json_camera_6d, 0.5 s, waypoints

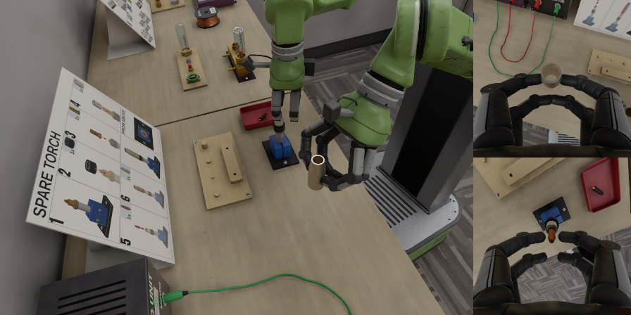R 115 -103 730, 12 65 75, 19 -76 62, 17, tips 19 -16 130, 18 17 131, -18 15 130, -18 -16 130. L 141 32 541, -38 78 49, -48 -62 62, 20, tips 18 17 131, 18 -20 131, -18 -5 131, -18 5 131. Base. Camera 640, -12 -65 -75
{"right": {"position": [0.115, -0.103, 0.730], "rotation": [-0.975, -0.071, 0.211, 0.191, -0.758, 0.624], "gripper": 0.017, "thumb": [0.019, -0.016, 0.130], "index": [0.018, 0.017, 0.131], "middle": [-0.018, 0.015, 0.130], "ring": [-0.018, -0.016, 0.130]}, "left": {"position": [0.141, 0.032, 0.541], "rotation": [-0.791, -0.002, -0.612, -0.478, -0.622, 0.620], "gripper": 0.020, "thumb": [0.018, 0.017, 0.131], "index": [0.018, -0.020, 0.131], "middle": [-0.018, -0.005, 0.131], "ring": [-0.018, 0.005, 0.131]}, "base": [0.000, 0.000, 0.000]}

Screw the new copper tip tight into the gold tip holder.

{"right": {"position": [0.108, -0.116, 0.744], "rotation": [-0.597, 0.652, -0.468, -0.794, -0.393, 0.464], "gripper": 0.017, "thumb": [0.019, -0.016, 0.131], "index": [0.018, 0.016, 0.131], "middle": [-0.018, 0.016, 0.130], "ring": [-0.018, -0.016, 0.130]}, "left": {"position": [0.141, 0.032, 0.541], "rotation": [-0.791, -0.002, -0.612, -0.478, -0.622, 0.620], "gripper": 0.005, "thumb": [0.019, 0.009, 0.126], "index": [0.015, -0.008, 0.126], "middle": [-0.018, 0.007, 0.124], "ring": [-0.018, -0.007, 0.124]}, "base": [0.000, 0.000, 0.000]}
